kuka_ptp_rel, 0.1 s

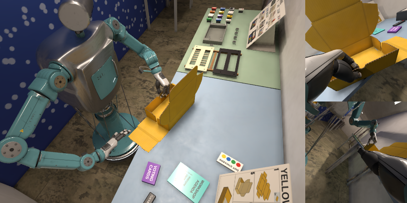R joints 16 79 -56 106 164 -31 -135, 334 -272 713, 22 37 -90, 22 89 41, 30, tips 55 104 74, 27 145 95, 4 153 102. L joints 35 29 -40 126 29 -77 48, 459 60 835, -3 -35 -94, -97 24 -6, 0, tips 13 -40 124, 20 -51 124, 4 -52 125. Torso joints 232. Base. Camera 763 -569 1590, -33 57 -75, 91 39 -11

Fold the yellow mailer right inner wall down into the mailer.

R: PTP_REL {A1 0.31, A2 -2.64, A3 1.45, A4 -3.70, A5 -2.56, A6 -2.46, A7 1.45}
R: GRIP(30.1)
L: PTP_REL {A1 -0.10, A2 0.03, A3 -0.02, A4 -0.06, A5 -0.05, A6 0.13, A7 -0.03}
L: SET_index({index_x 0.6, index_y -2.6, index_z 1.9})
